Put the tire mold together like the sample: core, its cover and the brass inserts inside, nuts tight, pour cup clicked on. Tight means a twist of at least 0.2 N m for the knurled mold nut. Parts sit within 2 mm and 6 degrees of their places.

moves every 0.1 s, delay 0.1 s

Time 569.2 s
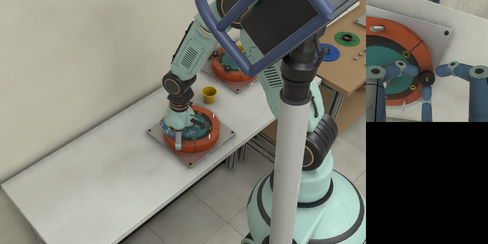C546 R500756479500600500416500445034t500475633i522512632m478512632e535618456

R499500501500448500500
R499500500500448500500
R500500499501448500500
R501500499501448500500
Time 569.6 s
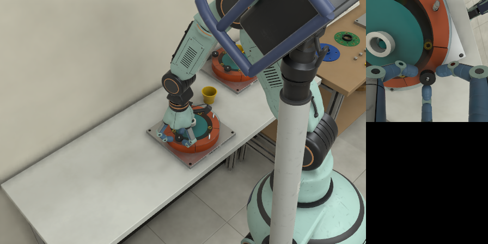C546 R499756479500600500480500402034t500475633i522512632m478512632e535618457

R501500499500451500500
R500500500500461500500
R500500500500473500500
R500500500500486500500
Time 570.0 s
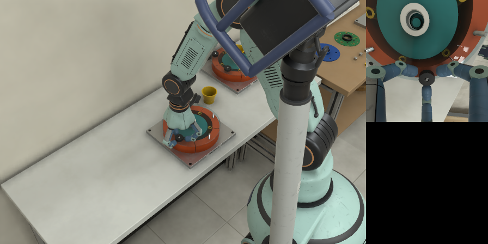C546 R500756479500600500543500410034t500475633i522512632m478512632e535618456

hold
hold
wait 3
R500501500
hold
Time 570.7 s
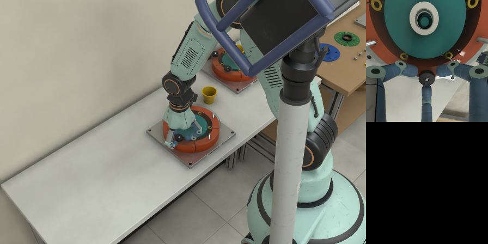C546 R500756479500600500550500413034t500475633i522512632m478512632e535618456

hold
Rt500504500i498499500m502499500
Rt500513500i490494500m510495500
Ri490494500m510495500
Rt500501500i497499500m503499500
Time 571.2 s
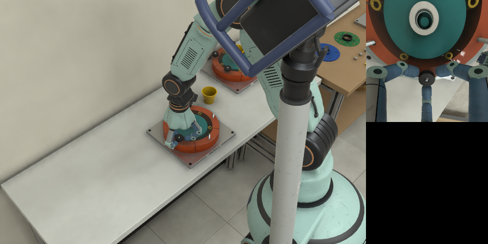C546 R500757479500600500550500413028t500479633i520511633m480511633e535618456

Rt500499497i499500497m500500497
Rt500501496i496498495m503498495
Rt500503496i495497495m505497495
Rt500503498m504497498
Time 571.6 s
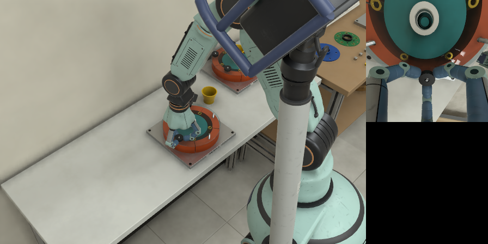C546 R500757479500600500550500413023t500480632i517510632m483510632e535618456

Rt500505498i494497497m505497498
hold
hold
R500499500500508500500m505497497
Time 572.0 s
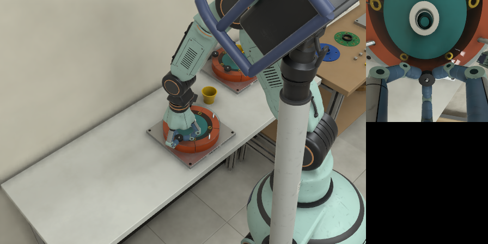C546 R500757479500600500550500413021t500481632i516509632m484509631e535618456

R500499500500519500500m505496497
R501499500500532500500
R501499500500544500500
R501499500500551500500
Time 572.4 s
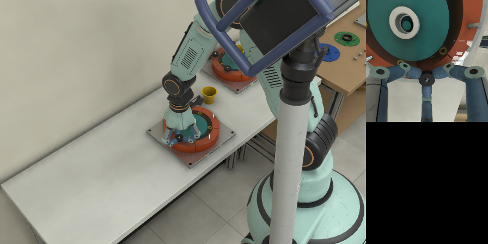C546 R500757479500600500525500403021t500481632i516509632m484509632e535618456

R500499500500552500500
R500499500500552500500
R500499500500551500500
R500499500500552500500i495496497
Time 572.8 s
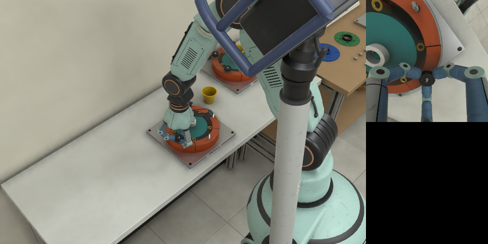C546 R500757479500600500442500419021t500481632i516509632m483509632e535618456

R500499500500552500500
R500499500500553500500
R500499500500552500500
R500499500500552500500
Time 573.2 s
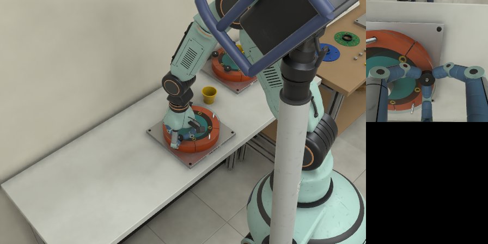C546 R499757479500600500401500484021t500481632i516509632m484509632e535618456

R500499500500552500500
R500499500500553501500
R500499500500553501500
R500499500500552500500
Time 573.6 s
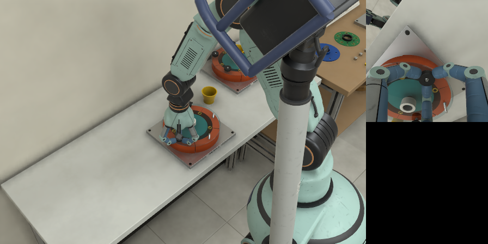C546 R499757479500600500419500558021t500481632i516509632m484509632e535618456

R500499499500553500500
R500499499500552500500
R500499499500552500500
R500500500500552500500
